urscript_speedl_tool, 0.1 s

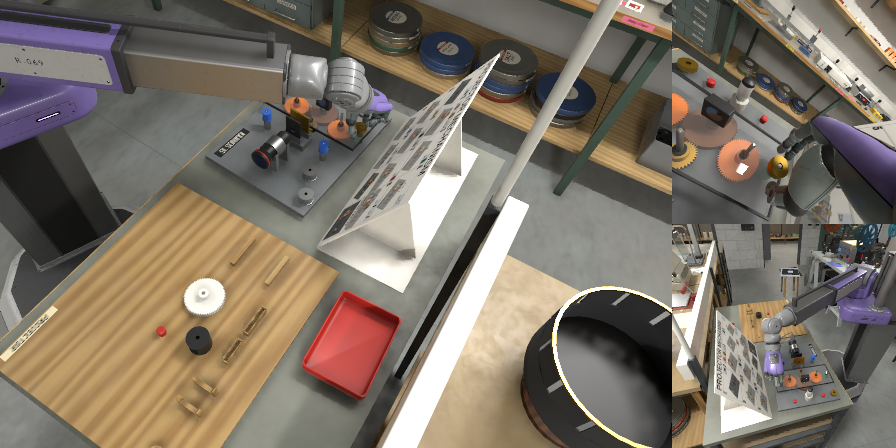R 107 778 786, -2 100 0, 63 1 78, 40, tips 15 20 122, 24 75 123, 6 74 122, -9 31 78, -18 32 69. Base. Camera 842, 5 83 56, 100 -6 0

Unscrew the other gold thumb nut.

speedl(in_tool([0.002, -0.001, -0.003, 0.00, 0.08, 2.09]), a=5)
rq_move(147)
set_thumb([0.000, 0.000, 0.000])
set_index([0.000, 0.000, 0.000])
set_middle([0.000, 0.000, 0.000])
set_ring([0.000, 0.000, 0.000])
set_little([0.000, 0.000, 0.000])
set_base([0.000, 0.000, 0.00])
